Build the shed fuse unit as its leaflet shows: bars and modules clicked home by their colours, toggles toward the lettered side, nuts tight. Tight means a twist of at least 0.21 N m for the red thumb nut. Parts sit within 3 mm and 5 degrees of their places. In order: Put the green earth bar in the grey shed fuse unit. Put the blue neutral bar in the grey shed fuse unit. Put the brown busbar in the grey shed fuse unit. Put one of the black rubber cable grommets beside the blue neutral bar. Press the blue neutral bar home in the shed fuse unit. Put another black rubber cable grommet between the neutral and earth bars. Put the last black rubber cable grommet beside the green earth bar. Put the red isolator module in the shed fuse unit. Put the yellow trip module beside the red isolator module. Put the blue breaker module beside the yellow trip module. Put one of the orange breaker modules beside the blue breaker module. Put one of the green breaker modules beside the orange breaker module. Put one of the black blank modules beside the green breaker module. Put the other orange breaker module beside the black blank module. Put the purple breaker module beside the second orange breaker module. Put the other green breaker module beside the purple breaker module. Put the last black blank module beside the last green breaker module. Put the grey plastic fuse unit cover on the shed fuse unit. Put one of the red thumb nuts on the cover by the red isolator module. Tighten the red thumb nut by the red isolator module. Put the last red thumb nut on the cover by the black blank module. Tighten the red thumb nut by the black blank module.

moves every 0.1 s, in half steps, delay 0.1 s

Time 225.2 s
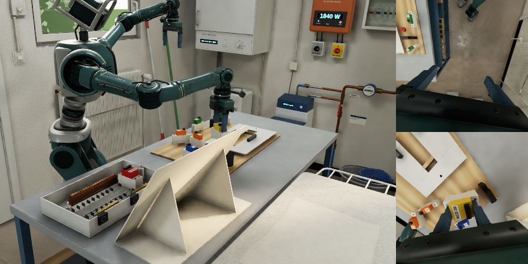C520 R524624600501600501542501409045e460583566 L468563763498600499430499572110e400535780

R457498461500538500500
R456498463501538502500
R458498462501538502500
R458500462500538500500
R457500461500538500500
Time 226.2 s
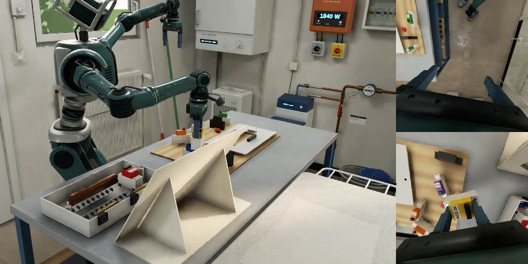C520 R503624581501600501474502404045e439583543 L468563763498600499430499571110e400535780

R456498463498540501500
R456498463500538500500
R456498463500538500500
R457498461500538500500
R458498462501538502500
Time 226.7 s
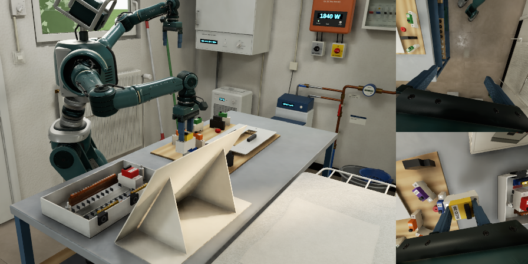C520 R492624571502600500442501419045e426580534 L468563763498600499430499571110e400535780

R457498461501538502500
R456498463500538500500
R456498463500538500500
R456498463500538500500
R457500461500538500500
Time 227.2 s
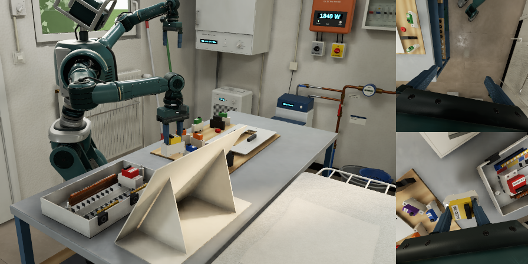C520 R481624561501600500417501444045e412573529 L468563763498600499430499571110e400535780

R457500461498538501500
R455498461499538503500
R455498461501538502500
R457498461500538500500
R458498462500538500500e446476499
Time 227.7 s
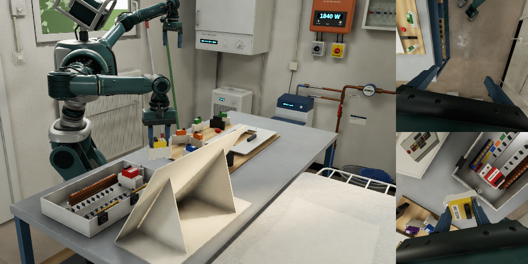C520 R470624550501600499403501475045e398565527 L468563763498600499430499571110e400535780

R458498462500538500500
R458498462500538500500
R457498461498540501500
R457498461498538501500
R457498461500538500500
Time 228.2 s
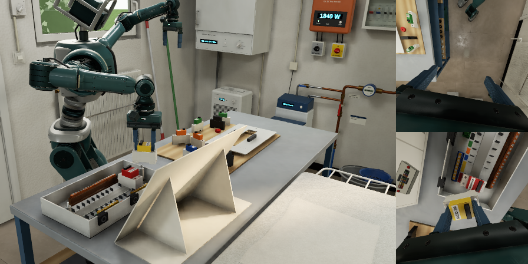C520 R460624540500600498401501510045e385558528 L468563763498600499430499571110e400535780

R455498461500538500500
R455498461500538500500
R458500462500538500500
R461500464500536500500e462490512
R465502470500532500500
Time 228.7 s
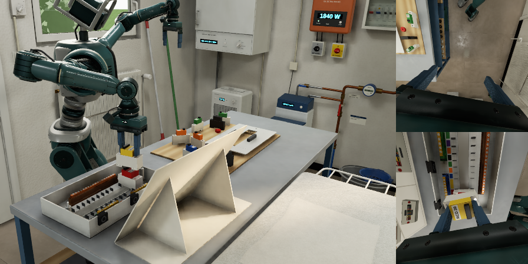C520 R449624529500600499410501543045e374553532 L468563763498600499430499571110e400535780

R474506476500524500500
R484518485499514503500
R491532493499508503500
R497546499
R500552500
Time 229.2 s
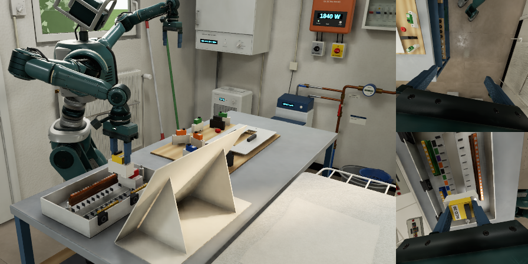C520 R444631526499600498416500555045e372553532 L468563763498600499430499572110e400535780

R500550500
R500544500
R500532500e505510496
R500518500499500498500
R498508501
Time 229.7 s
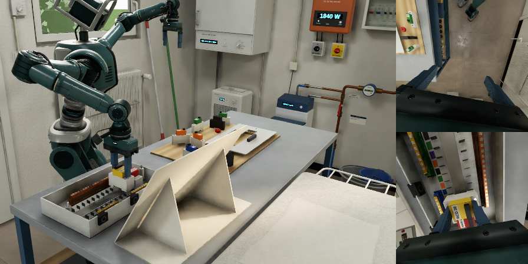C520 R444641525500600498416501555045e375555531 L468563763498600499430499571110e400535780

hold
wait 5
R501498502
R503500501
R503500503
R503502503
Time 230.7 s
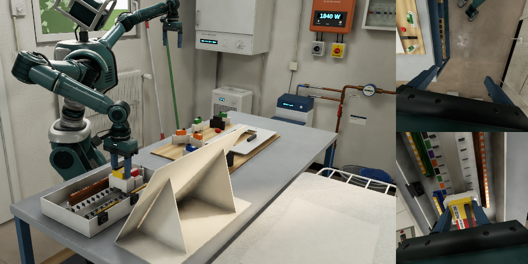C520 R445641526500600498416501555045e375555531 L468563763498600499430499571110e400535780

R501500504
R501500504
R501500502
hold
R500502500
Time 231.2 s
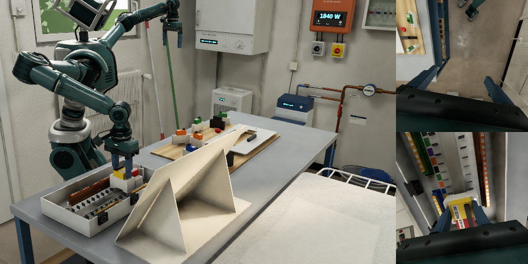C520 R445642526500600498416501555045e376555531 L468563763498600499430499571110e400535780

R500504500
R500506500
hold
R500508500
hold
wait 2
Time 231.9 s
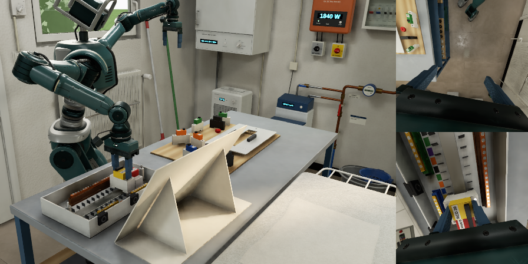C520 R445642526500600498416501555045e376555531 L468563763498600499430499571110e400535780

hold
hold
hold
R500506500
R500502500
hold
hold
R499502498
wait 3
R497504499
R497506499
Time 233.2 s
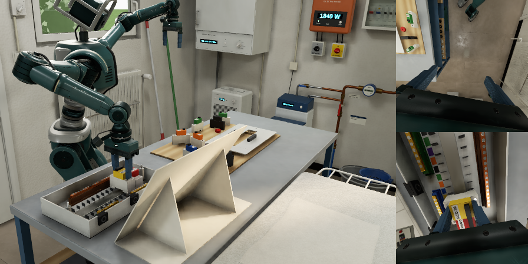C520 R445642526500600498416501554045e375555531 L468563763498600499430499571110e400535780

R499508498
R500508500
hold
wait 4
R497504499
R498502501
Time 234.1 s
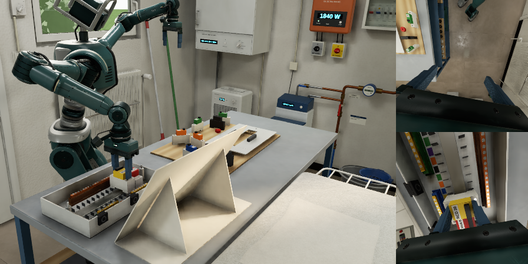C520 R445642526501600498416502555045e375555531 L468563763498600499430499571110e400535780

R500498500
R500494500
R500494500
hold
hold
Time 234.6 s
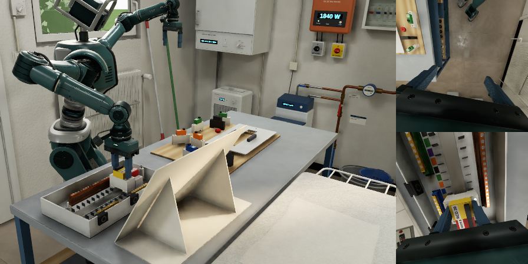C520 R445642526500600498416501555045e375555531 L468563763498600499430499571110e400535780

hold
hold
R500498500
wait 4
R500500500
R500502500
R500504500
R500504500
R500504500
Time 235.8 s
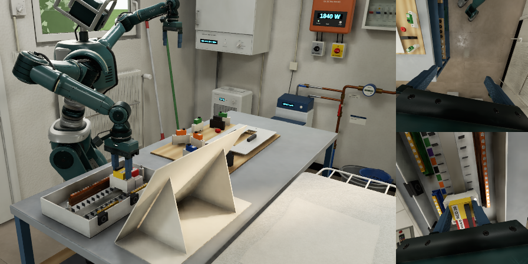C520 R445642526500600498416501555045e376555531 L468563763498600499430499572110e400535780

R500504500
hold
R500500500
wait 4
R500500500
R500502500
hold
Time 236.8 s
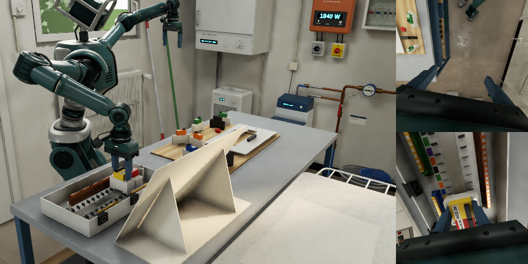C520 R445643526500600498416501555045e376555531 L468563763498600499430499571110e400535780

R500504500
R500506500
R498508501
R498508501
R498510501
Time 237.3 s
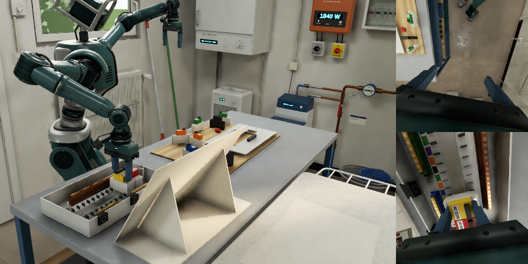C520 R445645526500600498416501555045e377555530 L468563763498600499430499571110e400535780

R500512500
R500514500
R500516500
hold
hold
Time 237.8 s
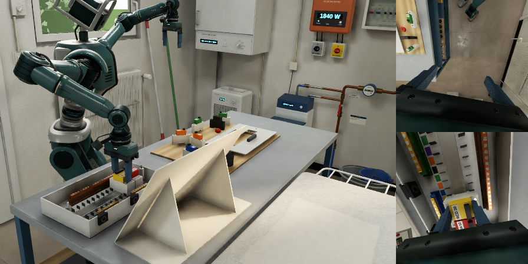C520 R445645526500600498416501555045e377555530 L468563763498600499430500571110e400535780

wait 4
R500512500
R500506500
R500502500
R500498500
R500496500
hold
hold
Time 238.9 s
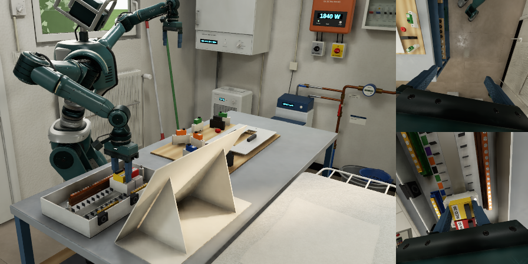C520 R445645526500600498416501555045e376555531 L468563763498600499430499572110e400535780

hold
hold
hold
hold
R500496500501500502515
R500496500501500502511
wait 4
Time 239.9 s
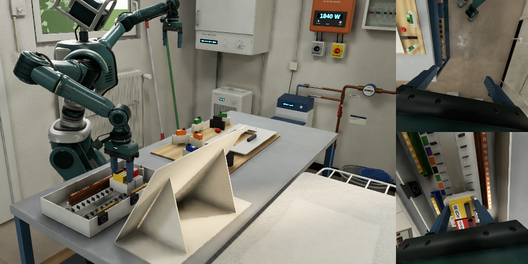C520 R445644526500600499416501555056e377555531 L468563763498600499430499571110e400535780

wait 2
R500494500
R500482500
R501466502e484500504
R501456502500498500500
R505458507500492500500
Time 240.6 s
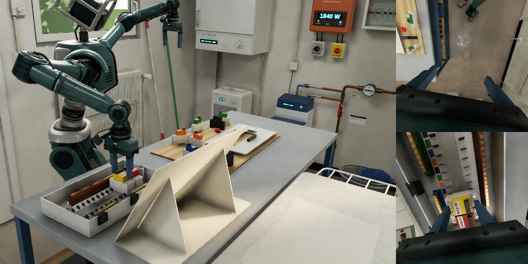C520 R445638526500600498416501554056e374555531 L468563763498600499430499571110e400535780

R509470512500486500504
R515484518500478500500
R519494523500470500500
R523500528500464500497
R524502529500462500500
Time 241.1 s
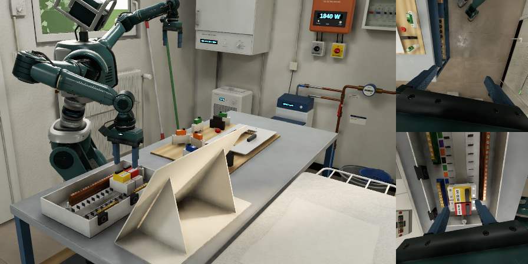C520 R449634531500600498406501534058e376555531 L468563763498600499430499571110e400535780

R524502529500462500500
R526500529500462500500
R526500529500462500500
R527500531502462499500
R525500531502462499500e525520493
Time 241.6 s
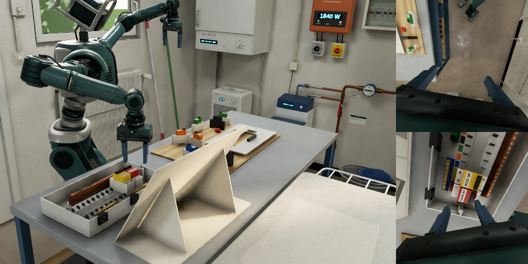C520 R455634540501600499400501500057e383558529 L468563763498600499430499572110e400535780

R524502529500462500504
R526502529500462500500
R525500527500462500500
R526498529500464500500
R527498531500462500500
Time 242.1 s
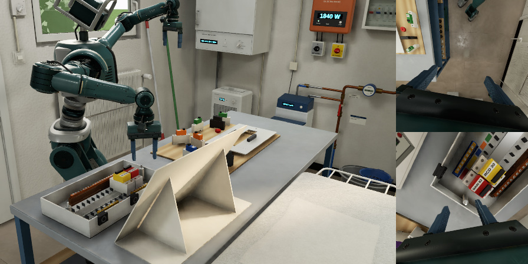C520 R462634548501600499406501467061e390562527 L468563763498600499430499571110e400535780

R526500529500462500500
R525500527500462500500
R524500529500462500503
R524500529500462500500
R524500529502462499496
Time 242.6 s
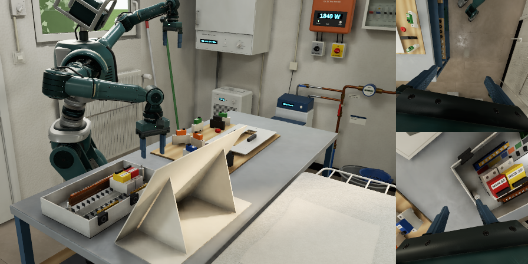C520 R468634556501600499423500436064e399566527 L468563763498600499430499571110e400535780

R524500529500462500497
R526500529500462500500
R526500529500462500500
R526500529500464500500
R526500529502464499500
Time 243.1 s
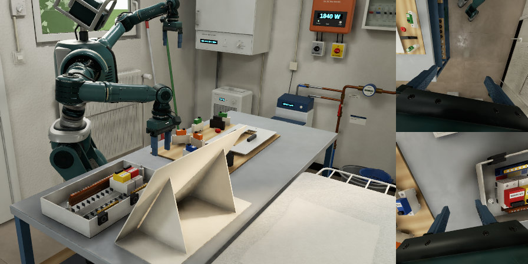C520 R474634563501600500449500414061e408571528 L468563763498600499430499571110e400535780

R526500529502462499500
R526500529500462500500
R527500531500462500500
R527502531500462500504
R524502529499462498500
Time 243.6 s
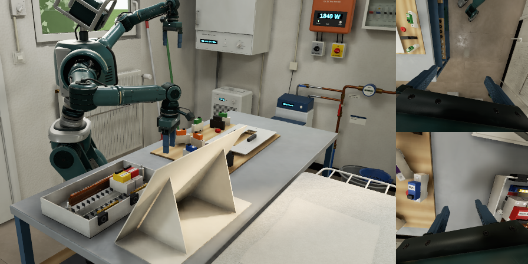C520 R480634571501600501482501402064e417576530 L468563763498600499430499572110e400535780

R523500528499462498500
R524498529500462500497
R524500529500462500500
R526502529500462500500
R524500529500462500500
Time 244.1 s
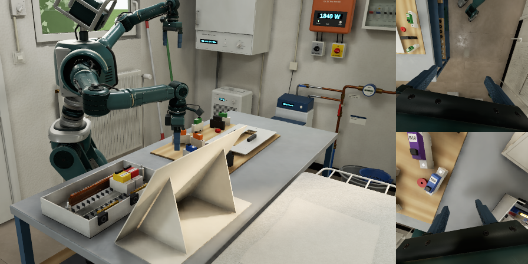C520 R486634578501600501516501401062e425581534 L468563763498600499430499572110e400535780

R525500531502462499500
R526500529502464499500e532506518
R526500529500464500505e533504520
R526500529500462500500
R524502529500462500500
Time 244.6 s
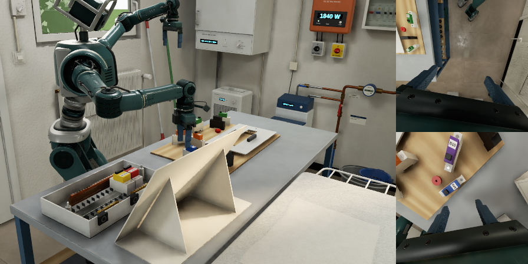C520 R492634586500600502549501413067e434583539 L468563763498600499430499572110e400535780

R523506528500464500497
R523510526500466500500
R519514521500472500500
R512510515499480498500
R508504510499488498500
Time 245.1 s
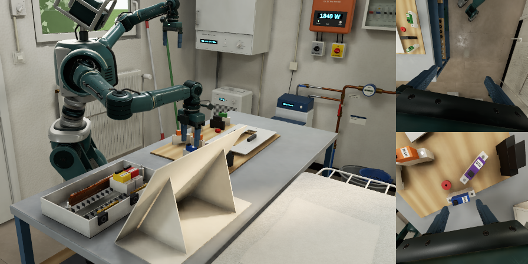C520 R497636591500600501571501429064e440586544 L468563763498600499430499571110e400535780

R504500505500494500500
hold
hold
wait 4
R500504500500500500503
R503510501500498500496
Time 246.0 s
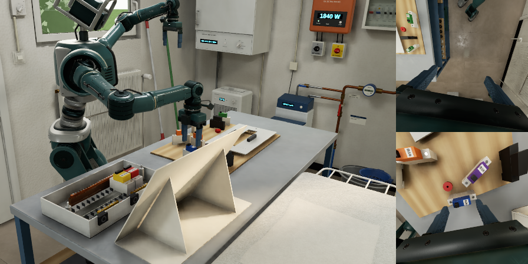C520 R498637592500600501572501431067e441586545 L468563763498600499430499571110e400535780

R503520501
R501526502
R500530500
R500528500
R500522500
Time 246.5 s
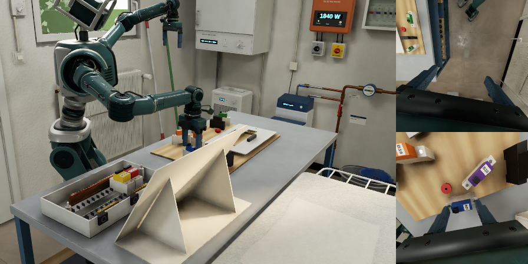C520 R498643592499600501573501432060e441588545 L468563763498600499430499572110e400535780

R500514500
hold
R500502500
R500500500500500500472
hold
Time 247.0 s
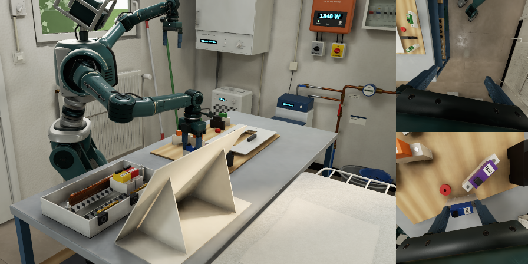C520 R498645592500600501573501432054e441589545 L468563763498600499430499571110e400535780

hold
hold
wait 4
R500492500
R500480500
R502460499
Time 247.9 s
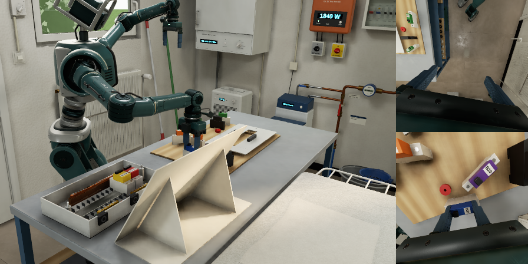C520 R498644592499600501573501432044e441588545 L468563763498600499430499571110e400535780

R500444500
R500432500
R497428497500498500500
R488440485
R473456469500498500500
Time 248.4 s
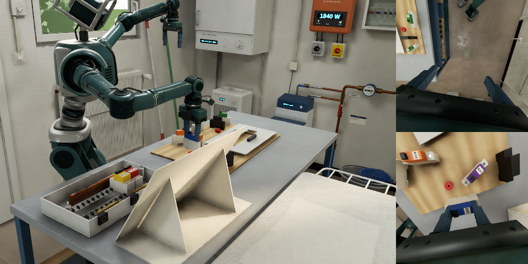C520 R498628592500600502574501432044e441583544 L468563763498600499430499571110e400535780

R457474448500496500500
R444488431500496500500
R434498420501496502500
R430498417501494502500
R430500415500494500500
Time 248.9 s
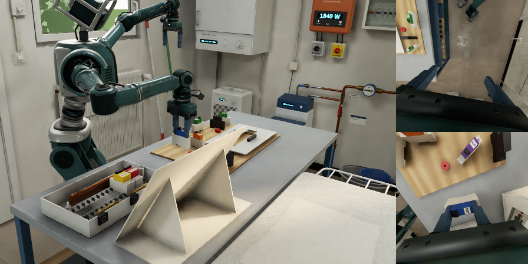C520 R484624576500600502576501435044e422577532 L468563763498600499430499572110e400535780

R430500415500494500500
R428500416
R428500416501496502500e399460487
R429498414500494500500e398464496
R429496414500494500500e403466503
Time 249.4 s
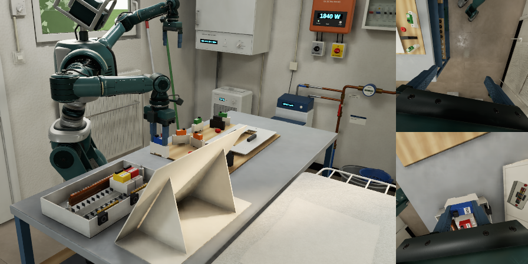C520 R466624554499600502579502438044e394566527 L468563763498600499430499571110e400535780

R429496414498494501500e409466509
R429498414500494500500e416470515
R430500415500494500500e422476519
R430500417e431482520
R439500429498496501500
